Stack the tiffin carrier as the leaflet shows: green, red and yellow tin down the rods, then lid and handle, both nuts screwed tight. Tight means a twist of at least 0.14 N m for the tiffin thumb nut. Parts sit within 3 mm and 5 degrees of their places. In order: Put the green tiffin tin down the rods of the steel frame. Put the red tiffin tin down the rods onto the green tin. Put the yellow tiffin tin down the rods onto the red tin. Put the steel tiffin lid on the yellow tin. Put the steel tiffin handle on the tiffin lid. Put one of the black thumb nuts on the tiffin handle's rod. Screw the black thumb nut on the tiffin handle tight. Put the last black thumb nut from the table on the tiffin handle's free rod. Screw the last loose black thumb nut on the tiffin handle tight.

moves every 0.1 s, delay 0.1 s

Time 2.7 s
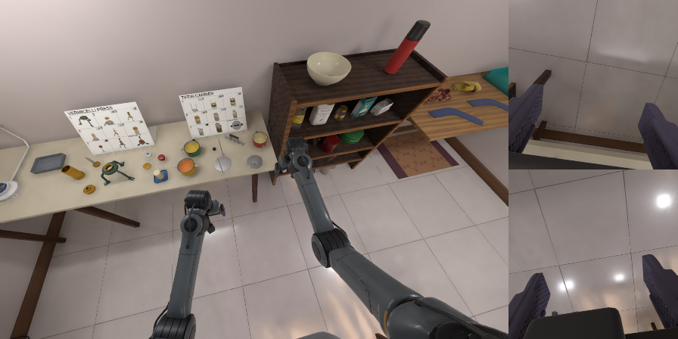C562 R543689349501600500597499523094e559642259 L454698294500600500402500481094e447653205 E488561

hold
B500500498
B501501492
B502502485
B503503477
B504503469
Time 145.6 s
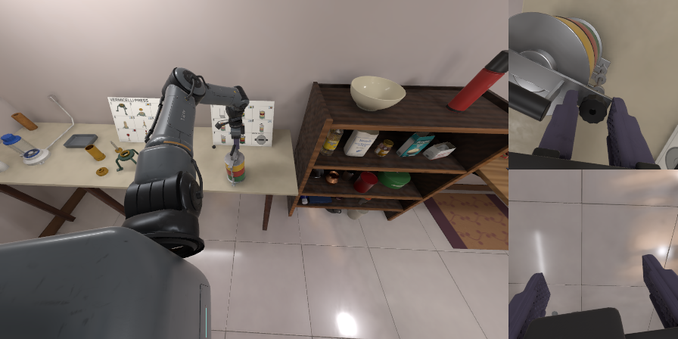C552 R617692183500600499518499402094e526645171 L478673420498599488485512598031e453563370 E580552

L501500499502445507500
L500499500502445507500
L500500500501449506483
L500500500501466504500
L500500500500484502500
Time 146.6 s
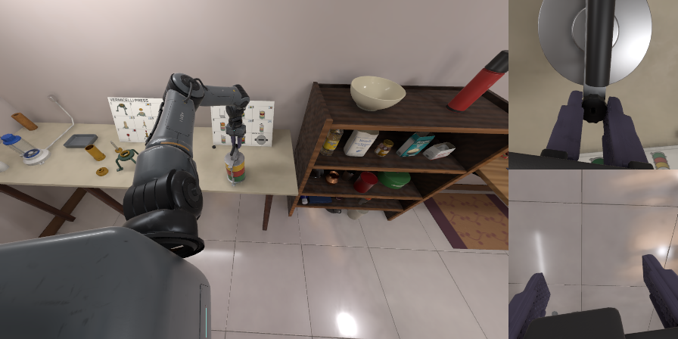C552 R617692183500600499518499402094e526645171 L479672420498599488406502534023e451566370 E580552

hold
L500501500500521497500
L500501500499543495500
L500501500498550494500
L501501500498550493500
L501501500497550492500
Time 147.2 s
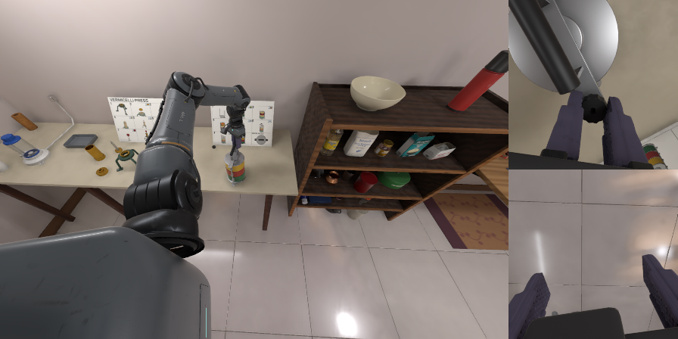C552 R618692183500600499518499402094e526645171 L479672420496599489442506581023e452566370 E580552

L500501500497551492500
L501501499497551492500
L501501498497551493500
L500501499496551494500
L500501499496551494500e509493500
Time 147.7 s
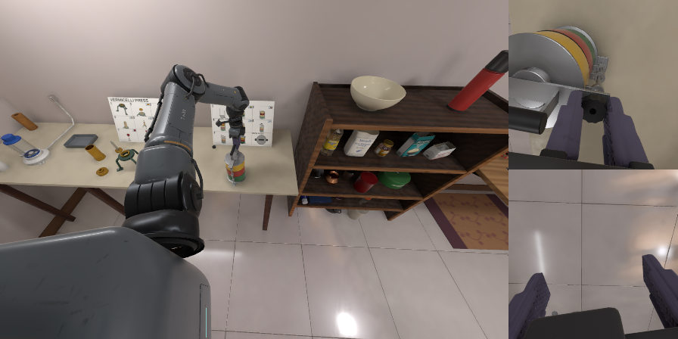C553 R617693187500600499521499402094e526647173 L472674422497599489531511594024e448563369 E580552

L500501499497550494500
L499501499497550494500
L499501499497551494500
L500501500498551494500
L500501501499551494500
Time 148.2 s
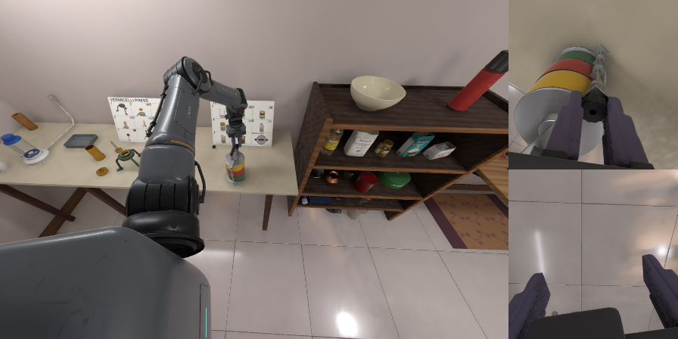C553 R617692183500600499518499402094e526645171 L479673422497599488597506525024e457556369 E580552

L500501501499551494500
L500501500499551494500
L500501500498550493500
L500501500498550493500
L500500500498550492500
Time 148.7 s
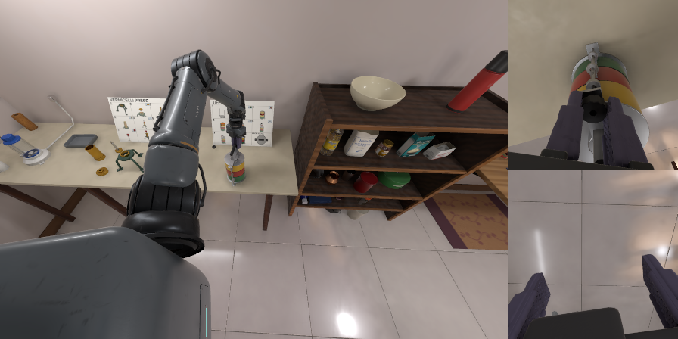C552 R617692183500600499518499402094e526645171 L479673422495599489576496436023e465551368 E580552

L501500500497547493500
L501500500497542493500
L501501499497535494500
L501501499497529495500
L500500500497522497500
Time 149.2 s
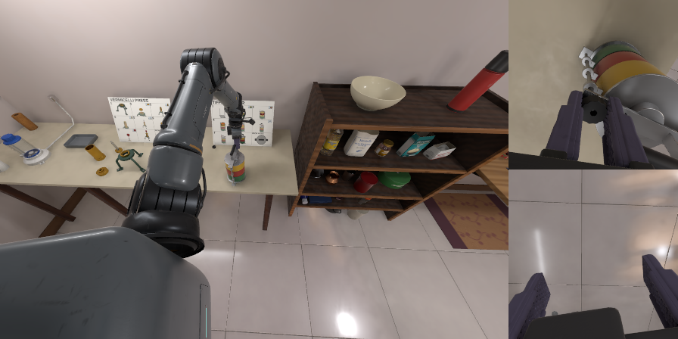C552 R617692183500600499518499402094e526645171 L480673422496599490507491401024e471548367 E580552

L500500500497515498500
L500500500498508498500
L500500500498502499500
hold
hold
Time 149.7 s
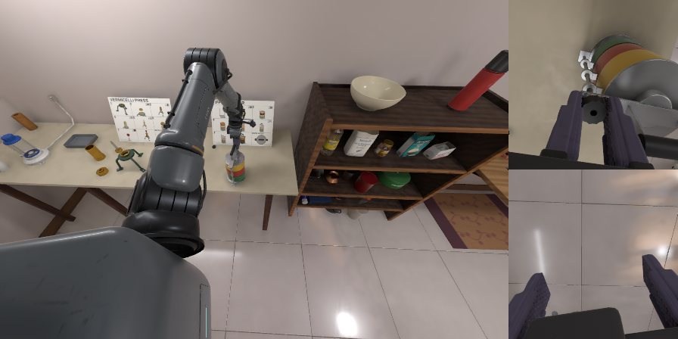C553 R617692183500600499518499402094e526645171 L480673422497599490488490401024e473548367 E580552

L500500500498511498500
L500500500497521497500
L500500500497521498500
L500500500498516498500
hold
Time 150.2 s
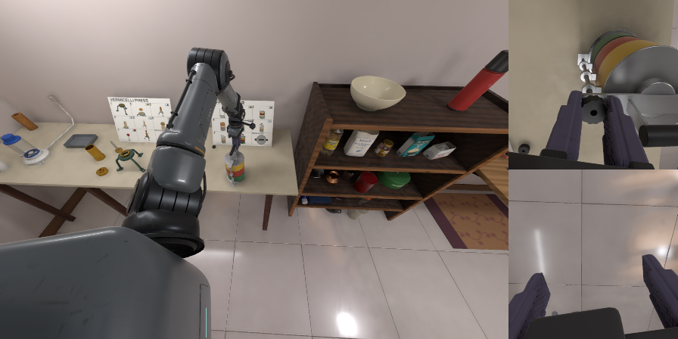C553 R617692183500600499518499402094e526645171 L480673421497599490462489408024e475548367 E580552

L500500500498503500500
hold
hold
L500500500499505499500
L500500500499510499500
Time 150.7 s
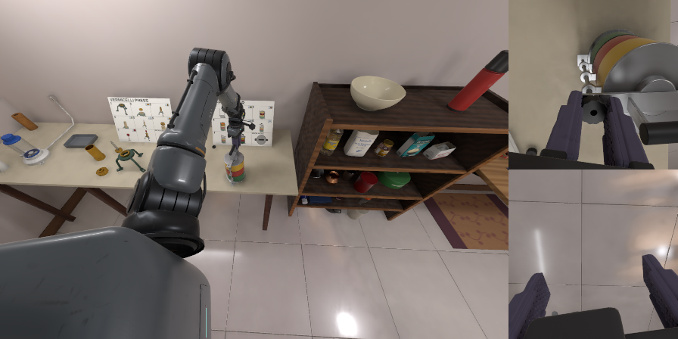C552 R617692183500600499518499402094e526645171 L480673421497599489457489410024e475549366 E580552

L500500500498513499500
L500500500498513498500
L499500500499508499500
L499500500499503500500
hold
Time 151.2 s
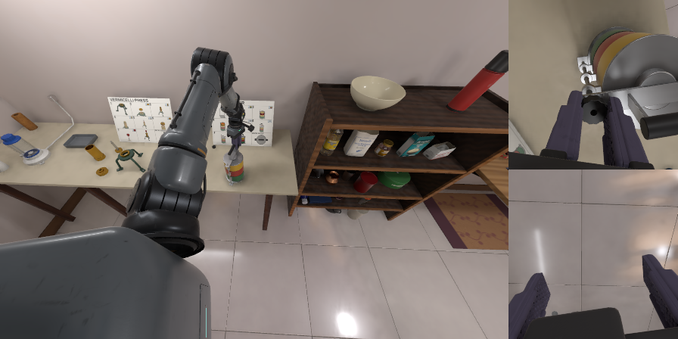C553 R618692183500600499518499402094e526645171 L480673421497599490442490419024e477549366 E580552

L499500500499501500500
L499500500499501500515
L499500500499501500507
hold
hold
hold
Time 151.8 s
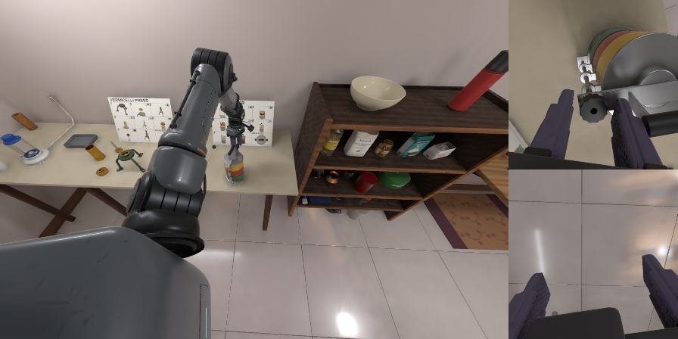C552 R617692183500600499518499402094e526645171 L480673421498599489442490419039e477549366 E580552

hold
hold
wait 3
L500492500
L498483501
L490481510503504501500
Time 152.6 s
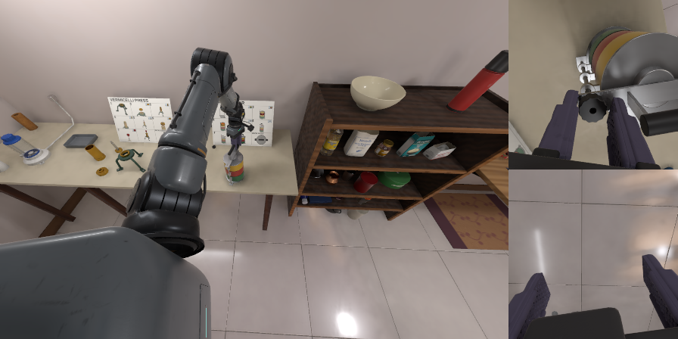C552 R617692183500600499518499402094e526645171 L480672421497599489442489420031e477548366 E580552

L479484518506508502500
L472489523508512502500
L471493527509515503507
L472496526509516504500
L474498524509517504500
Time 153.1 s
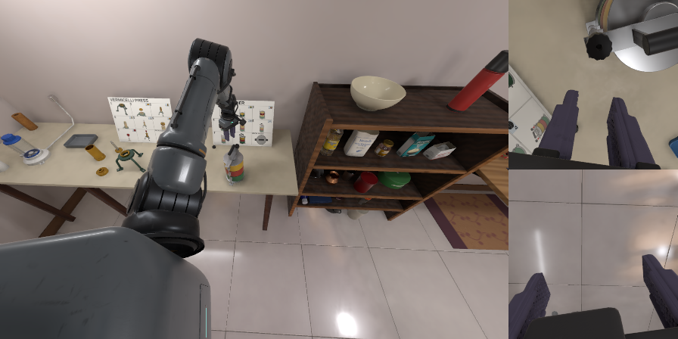C552 R617692183500600499518499402094e526645171 L469664431493600501429496430031e477545365 E580552

L476499522509516504500
L476499521510516504500
L477499521509516504500
L477500521508516504500
L477500522508516503500
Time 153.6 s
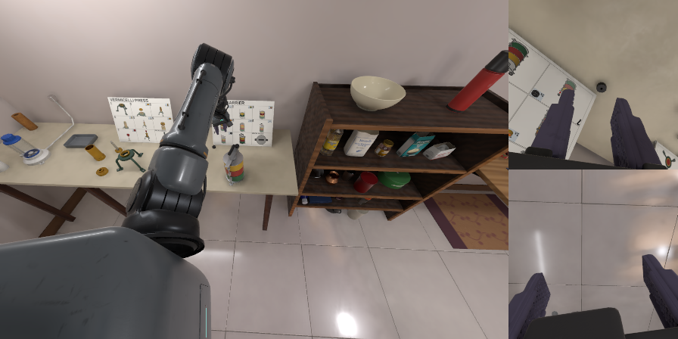C552 R618692183500600499518499402094e526645171 L455663444489597520411500455038e477549366 E580552

L478501522507516502500
L476501523507516502500
L475501524508516502500
L475503525508514502500
L476505524507512501500
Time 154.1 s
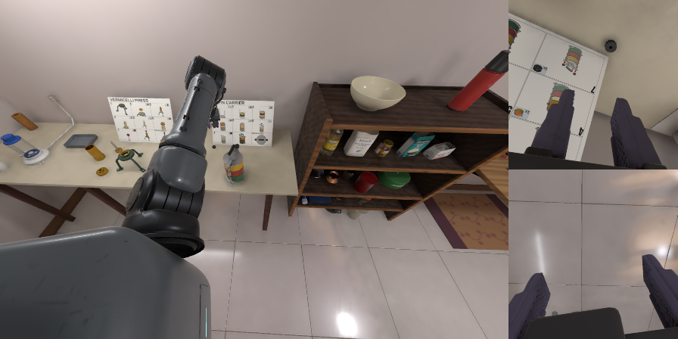C552 R617692183500600500518499402094e526645171 L442664457494593537401499484038e469556369 E580552

L480507519504509500500
L486508513503505500500
L493505507502502500500
hold
hold
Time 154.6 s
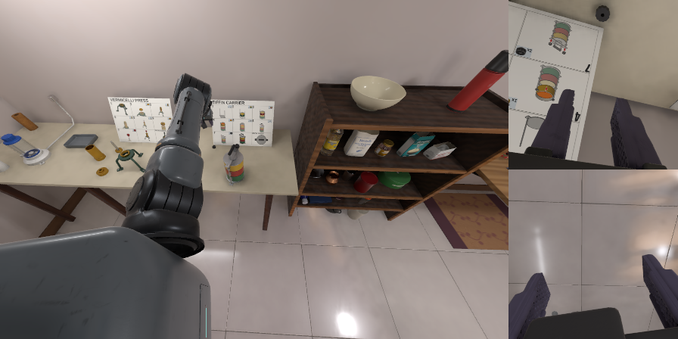C553 R617693187500600499521499402094e526647173 L426668465497590544400499496038e452568370 E580552

hold
hold
R500503500e500504500 L500503500e501505500
R500508500e500509500 L500508500e500510500
R500514500e500514500 L500514500e500515500
R500519500e500518500 L500519500e499519500
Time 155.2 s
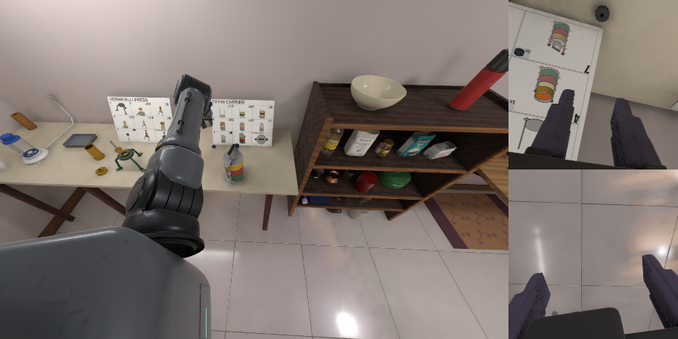C552 R618693183500600499518499402094e526646171 L433668466498590544400499498038e458568370 E580552

R500524500e500521500 L500524500e498523500
R500526500e499522500 L500527500e498525500
R500523500e500521500 L500524500e499523500
R500520500e500520500 L500520499e500520500
R500520500e500520500 L500519500e500520500
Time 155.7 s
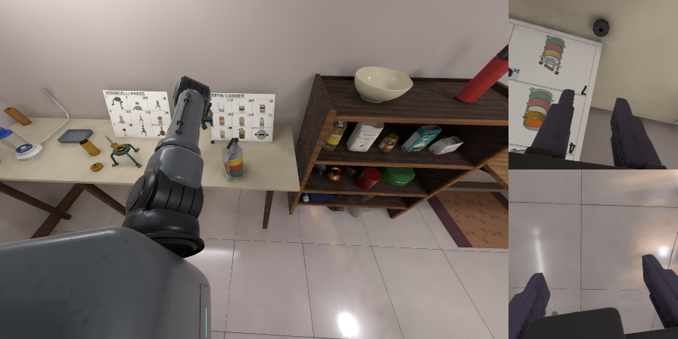C552 R618695187500600499520499402094e527646173 L430670467498590544400499497038e455569372 E580552

R500521500e500520500 L500521500e499521500
R500519500e500520500 L499520500e499520500
R500519500e500520500 L500520500e500520500
R500519500e500520500 L501519500e501519500
R500519500e500520500 L500519500e500519500
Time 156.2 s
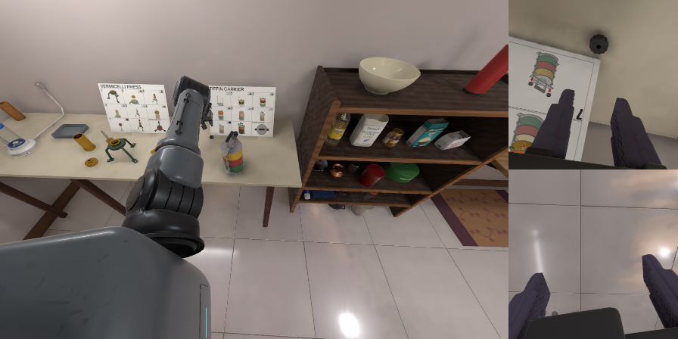C552 R617694184500600499519499402094e526645171 L430669466498590544400499498038e455569371 E580552

R500519500e500520500 L500519500e500520500
R500520500e500520500 L500520500e500521500
R500520500e500520500 L500520500e500520500
R500520500e500520500 L500520500e500520500
R500520500e500520500 L500520500e500520500
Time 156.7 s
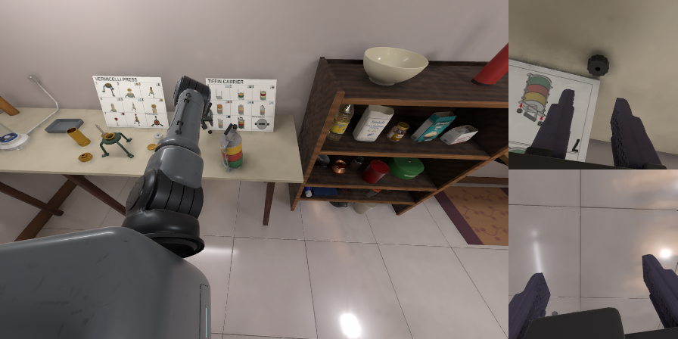C553 R615697184500600499518499402094e524648173 L433672468499590544400499499038e456572373 E580552

R500519499e500520500 L500518500e500519500
R500514500e501520500 L500514500e502517500
R500508500e501515500 L500509500e502512500
hold
R500501500
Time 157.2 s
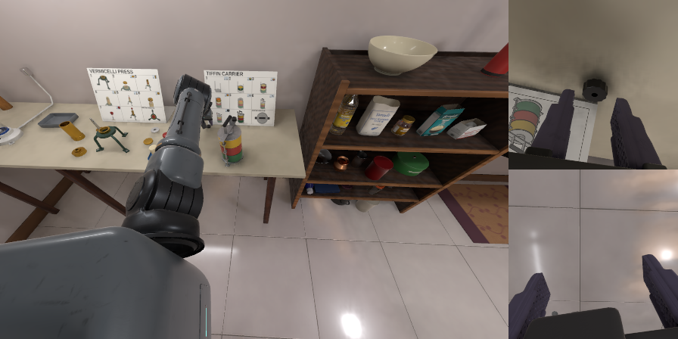C552 R613691185500600499518499402094e522645173 L429666469498590544400499499038e454567373 E580552

hold
hold
hold
L500503501
L499507502
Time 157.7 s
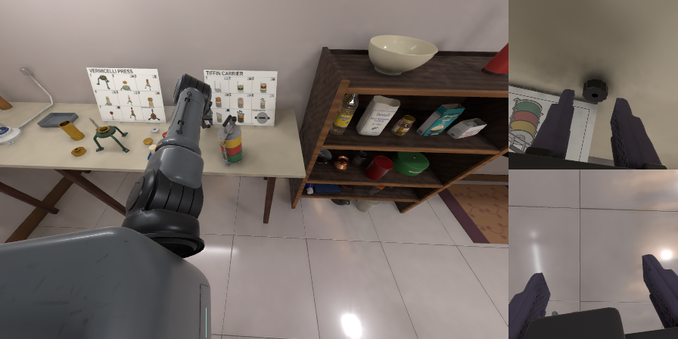C552 R613691185500600499518499402094e522644173 L429666469499590544400499499038e454566373 E580552

L499510504
L499511505
L500509504
L500507503
hold
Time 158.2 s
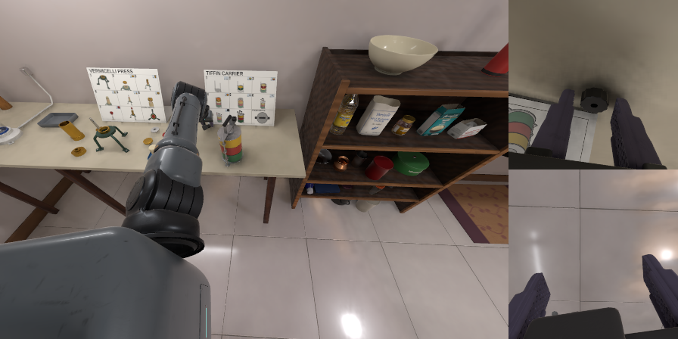C552 R613691185500600499518499402094e522644173 L429670471499590544400499499038e449571373 E580552

hold
L500501500
L500501500500500500462
hold
hold
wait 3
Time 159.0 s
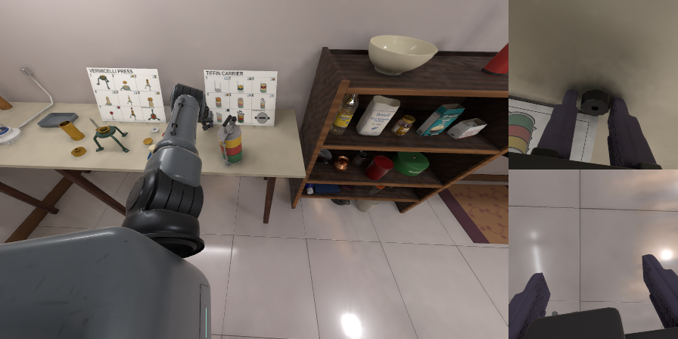C552 R613691185500600499518499402094e522644173 L429671472499590544400499499025e449572373 E580552

hold
hold
R500499500 L499499500
R500495500e500494500 L499495500e500495500
R500489500e500487500 L500489500e500489500
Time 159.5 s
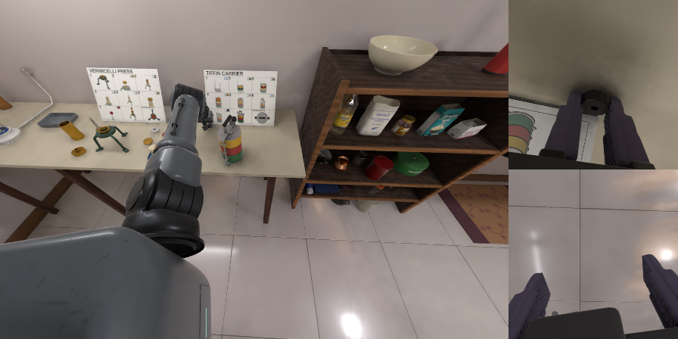C552 R613690185500600499518499402094e521644173 L429671472499590544400499499025e449572373 E580552

R501483500e500482500 L501483500e499482500
R501479500e500480500 L500479500e500479500
R500474500e501479500 L501474500e503476500
R500475500e500479500 L500474500e503477500
R500478500e500479500 L500478500e500479500
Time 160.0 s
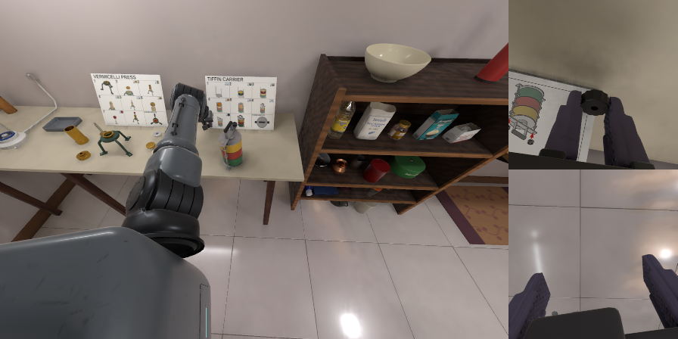C552 R611687183500600499518499402094e520641172 L429667470499590544400499499025e449568372 E580552

R500480500e500479500 L499481500e499480500
R500480500e500479500 L499480500e499480500
R500479500e500479500 L500479500e500479500
R500479500e500479500 L501479500e500478500
R500480500e500479500 L501479500e500479500
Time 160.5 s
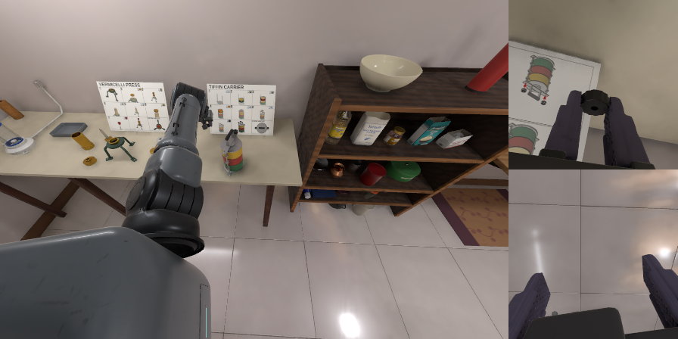C552 R615690183500600499519499402094e524644170 L429670468498590544400499498025e450572370 E580552

R500480500e500479500 L500480500e500479500
R500478500e500479500 L500479500e500479500
R500479500e500479500 L500480499e500479500
R500479500e500479500 L500479500e500479500
R500480500e500479500 L500479500e500479500
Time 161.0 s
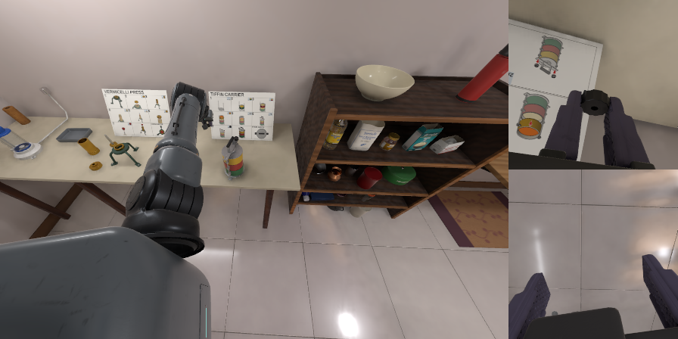C552 R617688188500600499519499402094e526643175 L431669473498590544400499498025e452570375 E580552

R500480500e500479500 L500480500e500480500
R500482500e500479500 L500482500e499481500
R500486500e499480500 L500486500e497483500
R500492500e499487500 L500491500e497489500
R499497500
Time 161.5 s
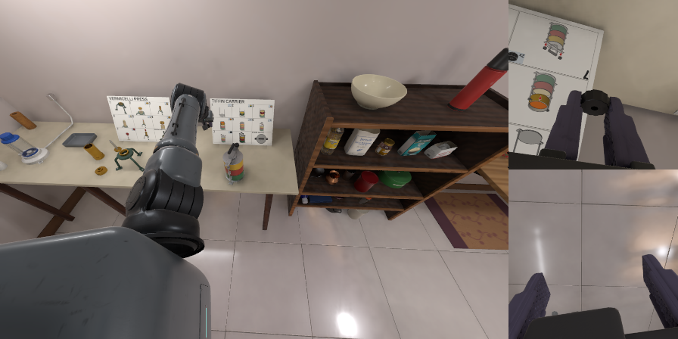C553 R613692183500600499519499402094e522645171 L428672469498590544400499498025e448573370 E580552

hold
hold
hold
L500493495
L500487489500499500500
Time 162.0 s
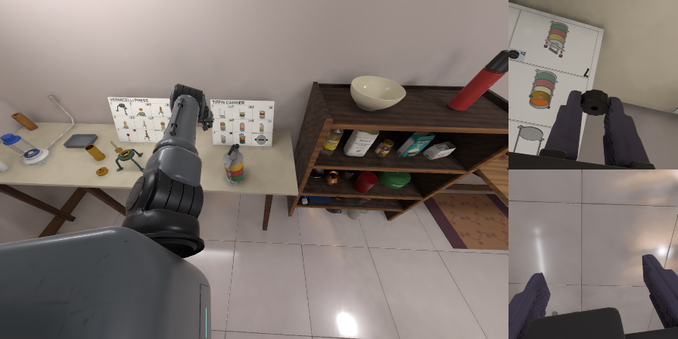C552 R617692183500600499518499402094e526645171 L433672469498590544400499498025e453573370 E580552

L503485479500497500500
L505485468500495500500
L507486460499493500500
L510489456499491500500
L512493454499490500500
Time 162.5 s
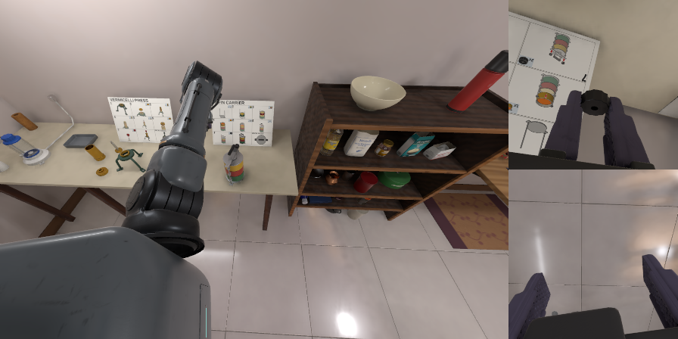C552 R617692183500600499518499402094e526645171 L435665455496590544400499491025e469557369 E580552

L514495453499489500500
L516497453499488500500
L519499453500487500500e533478483
L521500453500487500500e530479482
L521500454499488501500e517475483
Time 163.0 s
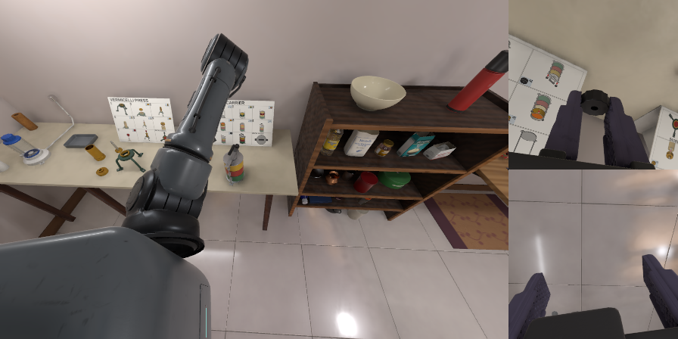C552 R617692183500600499518499402094e526645171 L443662430487589543405500470025e488542361 E580552

L522501456499488500500e509474484
L524502458499488500500e504476485
L527504460499489500500e497478488
L529505461500490500500e488480492
L528505465500492501500e483486497
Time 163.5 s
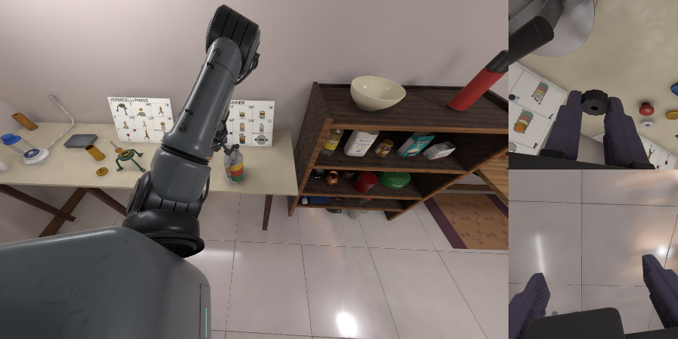C552 R617692183500600499518499402094e526645171 L455663406478590538414500450025e492529353 E580552

L526506471500494501500e482493502
L521508480500496500500e483501507
L514510487e486506509
L506507494e491505506
hold
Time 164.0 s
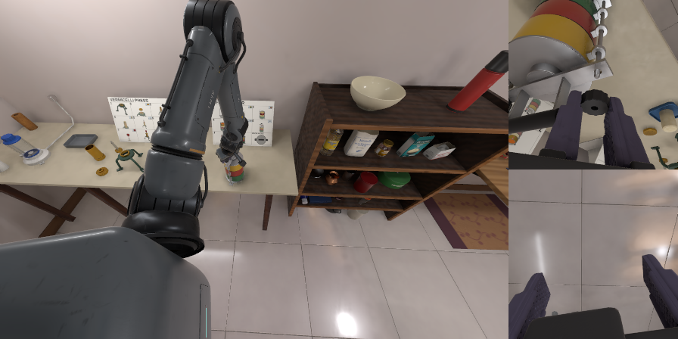C552 R617692183500600499518499402094e526645171 L467667392473590536419499441025e483526354 E580552

hold
hold
L501503500
L502506499
L502506499
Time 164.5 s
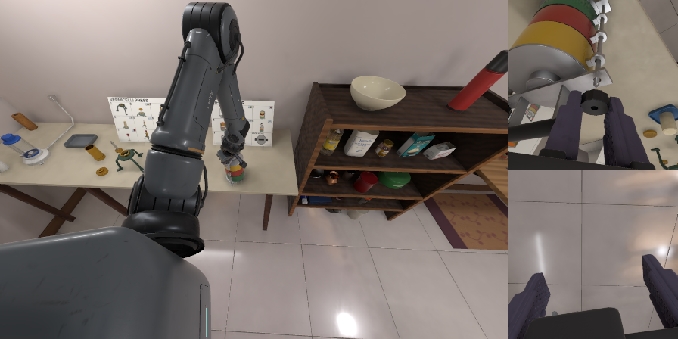C552 R617692183500600499518499402094e526645171 L468668391473590536419499441025e482527355 E580552

L501505500
L499503500
L499502500
hold
L500501501
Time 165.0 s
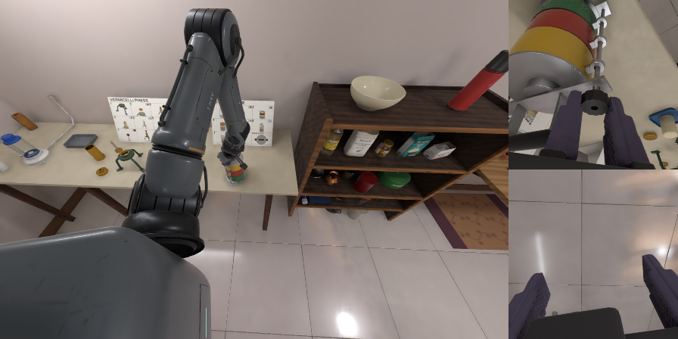C552 R617692183500600499518499402094e526645171 L468670391473590536419499441025e483529357 E580552

L499502501
L499502501
L500502500
L500502499
L501502499
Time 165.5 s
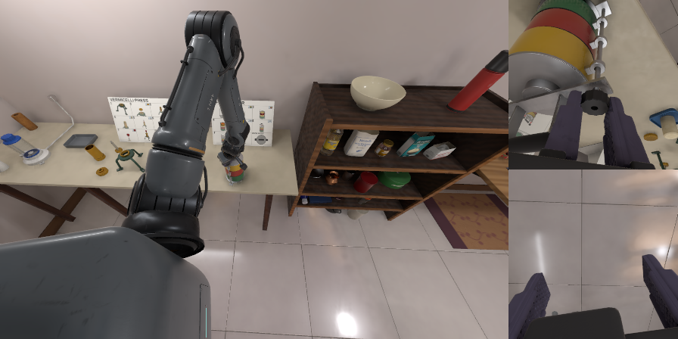C552 R617692183500600499518499402094e526645171 L468671391473589536419499441025e482530357 E580552

L501503499
hold
hold
L501501499500500500515
L501501499500500500506
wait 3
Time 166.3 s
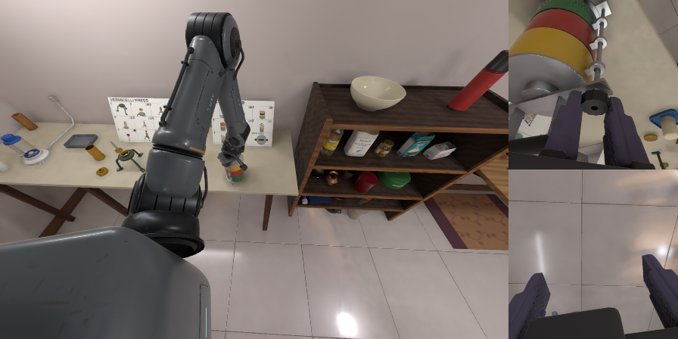C553 R617693187500600499521499402094e526647173 L462673392473590535420499439028e478532358 E580552

hold
hold
hold
L500500500497500495500
L501501499494500491500
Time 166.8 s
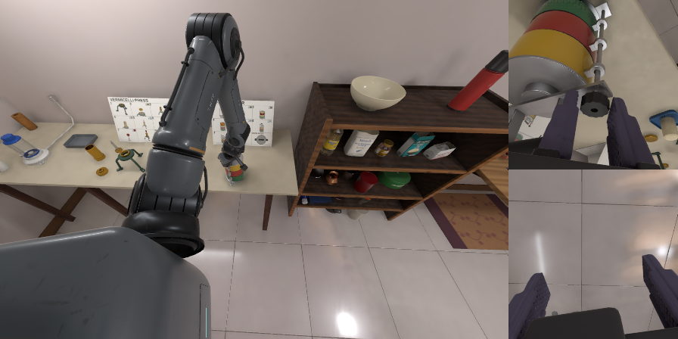C552 R617692183500600499518499402094e526645171 L468672391474590535419500442031e482531358 E580552

L501500499493500489500
L502500498493501489500
L502500498493501489500
L502500498493501490500
L501499499491501490500
